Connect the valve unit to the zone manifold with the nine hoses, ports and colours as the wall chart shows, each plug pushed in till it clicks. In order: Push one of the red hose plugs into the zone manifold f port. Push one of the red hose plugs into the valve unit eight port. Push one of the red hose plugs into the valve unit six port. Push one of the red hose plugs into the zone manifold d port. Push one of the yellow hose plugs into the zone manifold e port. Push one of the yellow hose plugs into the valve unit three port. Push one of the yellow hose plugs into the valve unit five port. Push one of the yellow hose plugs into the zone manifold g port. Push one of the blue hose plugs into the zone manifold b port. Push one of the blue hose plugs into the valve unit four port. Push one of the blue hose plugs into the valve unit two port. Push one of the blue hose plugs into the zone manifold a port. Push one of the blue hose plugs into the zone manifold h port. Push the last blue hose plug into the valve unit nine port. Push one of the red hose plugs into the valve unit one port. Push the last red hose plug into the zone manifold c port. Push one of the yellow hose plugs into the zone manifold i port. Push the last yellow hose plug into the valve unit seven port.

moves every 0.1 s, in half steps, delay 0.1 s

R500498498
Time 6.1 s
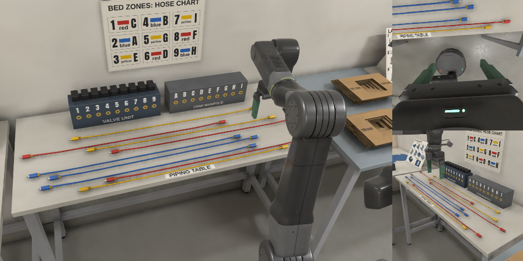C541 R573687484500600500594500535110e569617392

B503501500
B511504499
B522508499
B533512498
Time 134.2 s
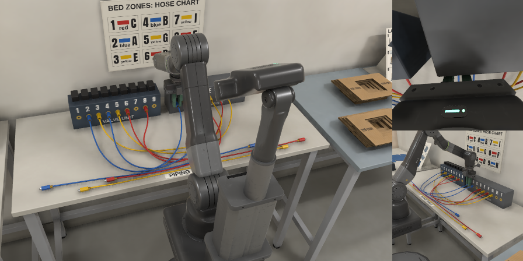C541 R492743565500600500594500533015e502634487

R502500500500500500515
R502500500500500500510
hold
hold
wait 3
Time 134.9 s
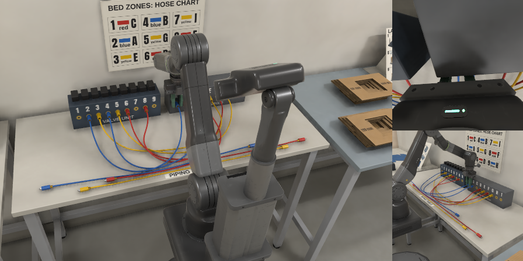C541 R492743565500600500594500533025e502634488

hold
R503476487
R509456477500502500500
R519446469502510500500
R533452464500520500500
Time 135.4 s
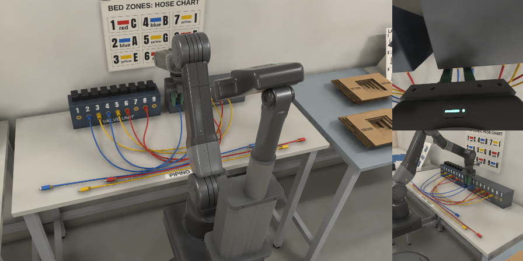C541 R493738563500600500595500532025e503631484

R557462456500534500500
R582474448500546500500
R601488439500554500500
R609498438500558500500
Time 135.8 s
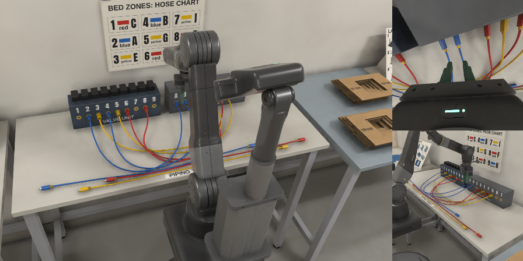C541 R505730553500600500600500509025e510624473

R611500439500558500500
R611498439500558500500
R611500437498560499500
R610500435498560499500
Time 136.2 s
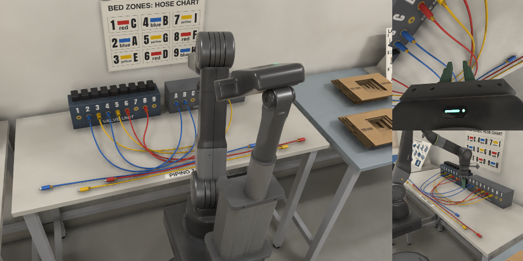C541 R529730540499600501594501465025e520620463

R613500437500558498500
R613500439500558498500
R608506442500558498500
R600514446500556498500
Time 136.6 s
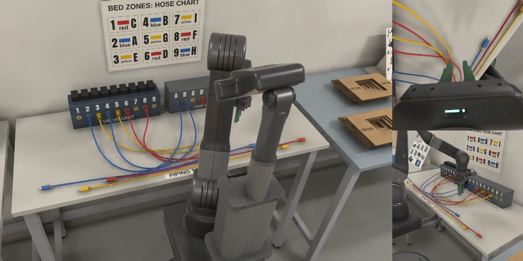C541 R553730527499600500569500428025e527618456

R578534455500548498500
R552550469500540498500
R527552483500524498500
R511544493500512498500
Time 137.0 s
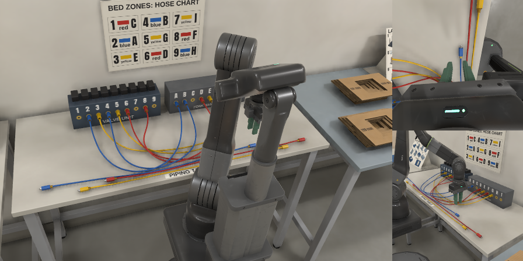C541 R571737517500600500538500408025e533618457

R501524498
R500506498500500500500
hold
hold
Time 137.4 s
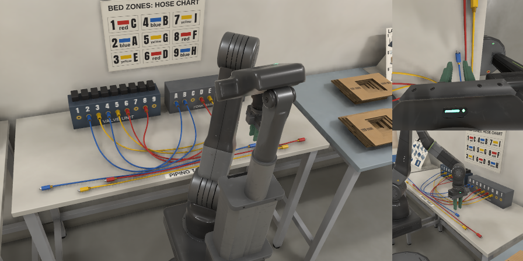C541 R572743516500600500533500406025e535620461

hold
hold
R498500500
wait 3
R500512498500500500495
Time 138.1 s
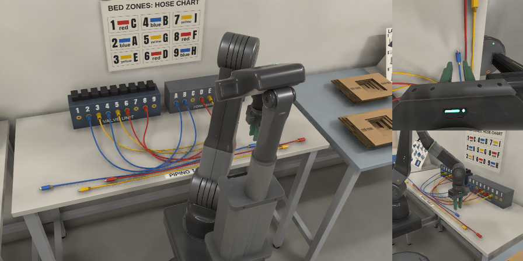C541 R572743517500600500534500406025e535620462

R499526496
R499534496500498500500
R499534496500498500505
R499532496
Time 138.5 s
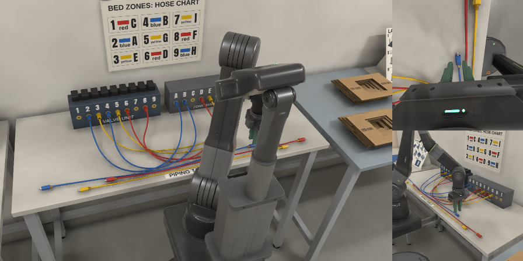C541 R572749516500600500534500406020e536621465

R500528498
R500520500
R500514498
hold
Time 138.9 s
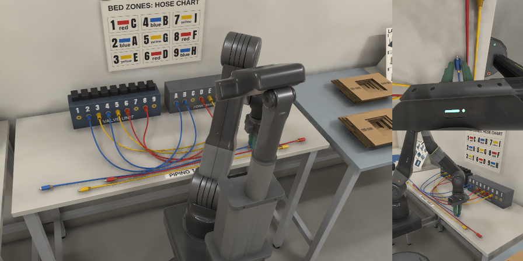C541 R572755516500600500534500406020e538623470

hold
R498498499500500500480
hold
hold
R500500498
